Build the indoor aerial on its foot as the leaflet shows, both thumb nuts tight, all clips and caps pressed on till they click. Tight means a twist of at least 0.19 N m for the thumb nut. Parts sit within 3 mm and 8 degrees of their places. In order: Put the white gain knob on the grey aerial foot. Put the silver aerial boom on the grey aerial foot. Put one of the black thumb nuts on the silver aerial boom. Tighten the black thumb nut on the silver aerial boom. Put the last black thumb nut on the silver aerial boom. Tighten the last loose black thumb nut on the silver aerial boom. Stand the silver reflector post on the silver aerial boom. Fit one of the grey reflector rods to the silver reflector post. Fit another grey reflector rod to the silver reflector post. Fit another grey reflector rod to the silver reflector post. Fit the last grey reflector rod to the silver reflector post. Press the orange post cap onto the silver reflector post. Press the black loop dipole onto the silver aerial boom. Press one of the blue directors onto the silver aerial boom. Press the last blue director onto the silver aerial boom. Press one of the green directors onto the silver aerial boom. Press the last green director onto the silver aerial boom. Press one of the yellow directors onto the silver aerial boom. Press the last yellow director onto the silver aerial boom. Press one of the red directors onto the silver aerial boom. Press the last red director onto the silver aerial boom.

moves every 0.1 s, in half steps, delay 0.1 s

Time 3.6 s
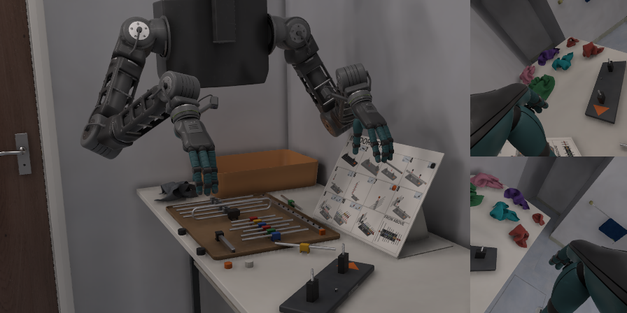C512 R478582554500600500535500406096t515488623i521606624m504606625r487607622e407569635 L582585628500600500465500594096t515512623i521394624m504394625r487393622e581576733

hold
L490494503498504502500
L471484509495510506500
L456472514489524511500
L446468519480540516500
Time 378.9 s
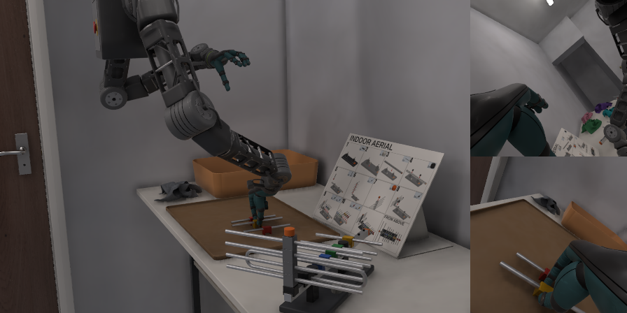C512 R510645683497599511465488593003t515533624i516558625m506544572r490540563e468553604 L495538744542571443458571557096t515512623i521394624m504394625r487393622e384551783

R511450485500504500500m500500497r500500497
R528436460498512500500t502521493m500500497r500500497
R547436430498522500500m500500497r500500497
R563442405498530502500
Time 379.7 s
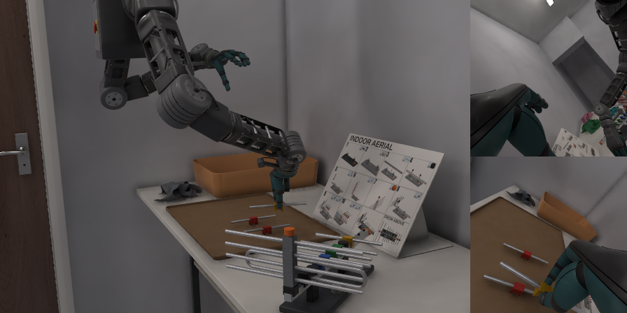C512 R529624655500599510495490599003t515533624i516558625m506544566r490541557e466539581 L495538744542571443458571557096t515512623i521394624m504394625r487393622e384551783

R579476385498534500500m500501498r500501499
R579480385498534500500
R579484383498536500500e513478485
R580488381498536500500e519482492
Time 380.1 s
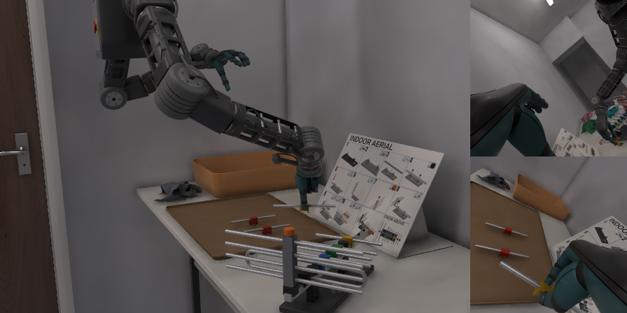C512 R546619630502600509520491598004t515533624i516558625m506545563r490542556e467534576 L495537744542571443458571557096t515512623i521394624m504394625r487393622e384551783

R580496381500536500500e524492502
R579506383500538500500
R568518398498534500500
R551532422498526498500
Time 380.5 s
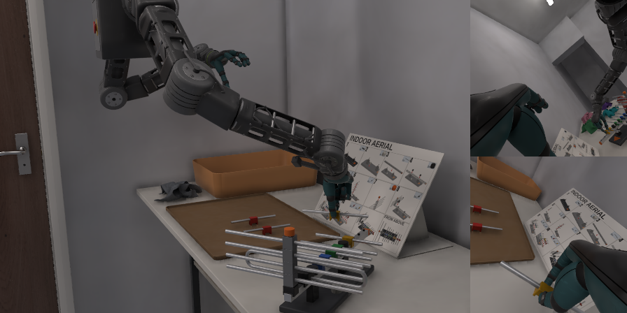C512 R564619603504600509548491587004t515533624i516558625m506545563r490542556e474534579 L495538744542571443458571557096t515512623i521394624m504394625r487393622e384551783

R530534455498516498500
R512520483
hold
hold
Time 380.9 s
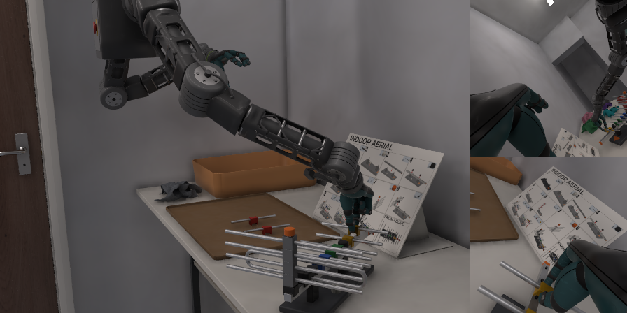C512 R568623597505600508554490584004t515533624i516558625m506545563r490542556e478536583 L495537744542571443458571557096t515512623i521394624m504394625r487393622e384551783

hold
R500510502498504498500
R498518504498506496500
R496520504
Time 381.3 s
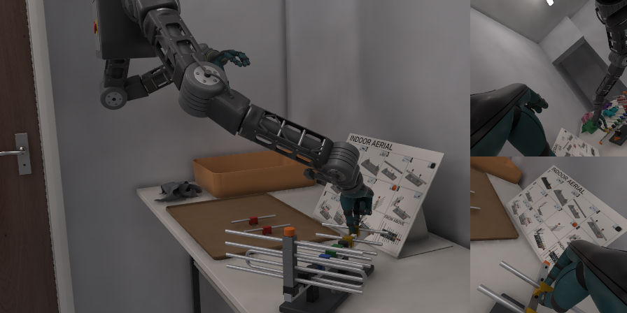C512 R568625597506600507555491583004t515533624i516558625m506545563r490542556e477536584 L495538744542571443458571557096t515512623i521394624m504394625r487393622e384551783

R498514502
R502510500
R502510500
R500514502
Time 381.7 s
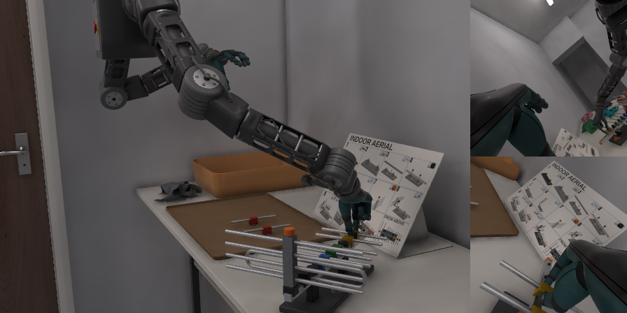C512 R568627597507600507556490582004t515533624i516558625m506545563r490542556e478537585 L495538744542571443458571557096t515512623i521394624m504394625r487393622e384551783

R500514502
Rt502521492i503482493r499501499
hold
hold
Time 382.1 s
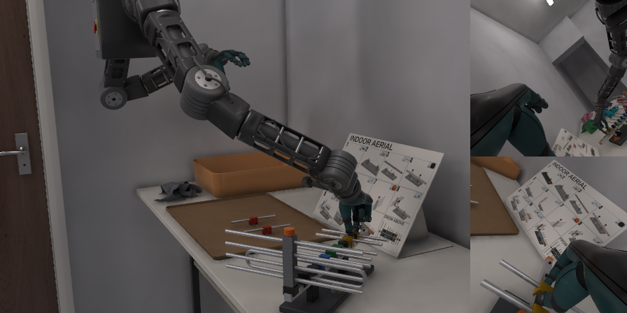C512 R568628597507599507556490582004t516533624i516558625m506545563r490543556e478538586 L495538744542571443458571557096t515512623i521394624m504394625r487393622e384551783

R498506502t501511497i501491497
R496496500t500500501i500499500r501499501
R494482501t500498500i500502500
R487466511500496500500t501497500i500503500
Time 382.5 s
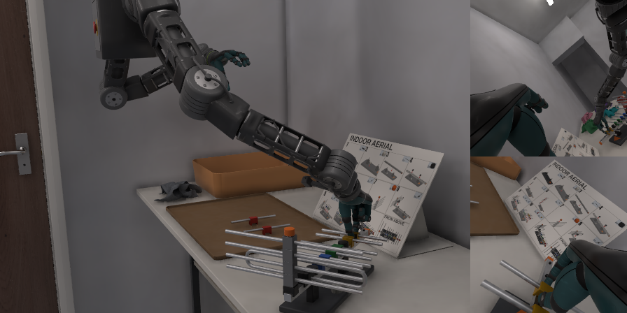C512 R567627598507600507556490582007t515531625i516560626m506545563r490542556e476537584 L495538745542571443458571557096t515512623i521394624m504394625r487393622e384551783

R468462539498482500500
R447468571496468500500t500499500i499503500m500500502r500499502e464478460
R431480596496462502500m500499506r500499505e469480467
R424488605496460502500t499500500i499502500m500499504r500499505e476488478
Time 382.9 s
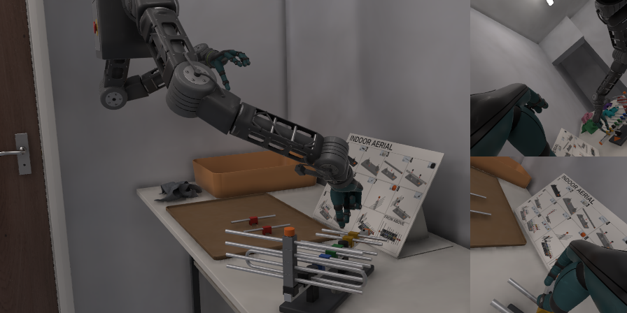C512 R559620608506600505542493590010t516529625i515562625m507545564r490541557e469533576 L495537744542571443458571557096t515512623i521394624m504394625r487393622e384551783

R423496609498458502500i500501500m500498505r500499506e483496490
R423500609498458502500m500499504r500499505
R425506609498460502500m500499504
R423512609498460504500
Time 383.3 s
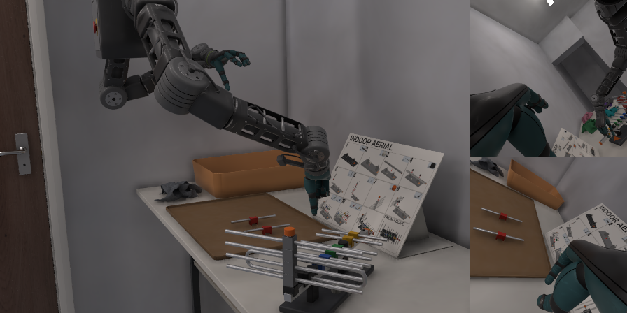C512 R543620630504600503514496599009t515529625i515564625m507543571r490540565e466533575 L495537744542571443458571557096t515512623i521394624m504394625r487393622e384551783

R424518607498460504500m500500502
R426522606498460502500
R428538602498460502500m500501502
R435550596498460504500
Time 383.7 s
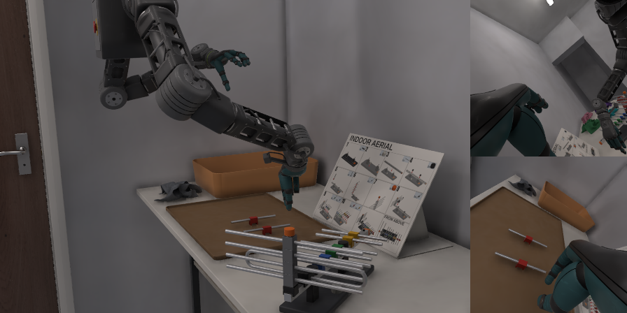C512 R527624653502600502485498599009t515529625i515564625m507543573r490540565e468540583 L495538744542571443458571557096t515512623i521394624m504394625r487393622e384551783

R453556570500470504500
R472554542500482502500
R487536515
hold
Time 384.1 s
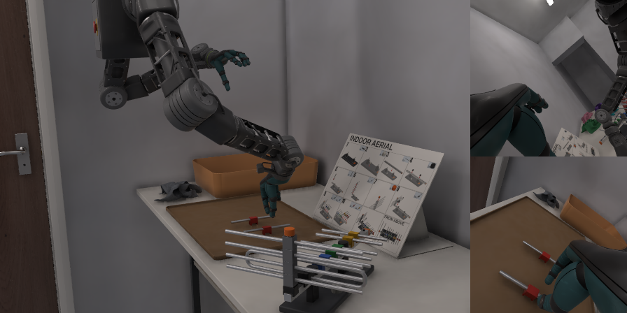C512 R518635666500600501466499594010t515529625i515564625m507543574r490540566e470546592 L495538744542571443458571557096t515512623i521394624m504394625r487393622e384551783

hold
hold
R494514503500500498500t500499500i500502500
R489528505
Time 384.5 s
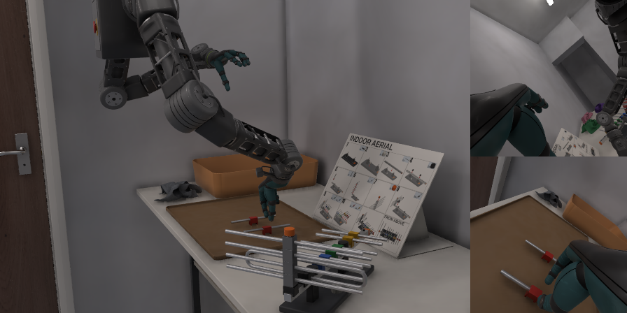C512 R518637666501600501467499594010t515529625i515564625m507543574r490540566e469546593 L495537744542571443458571557096t515512623i521394624m504394625r487393622e384551783

R487540505
R496542502t500499500
R500528500
R500510500
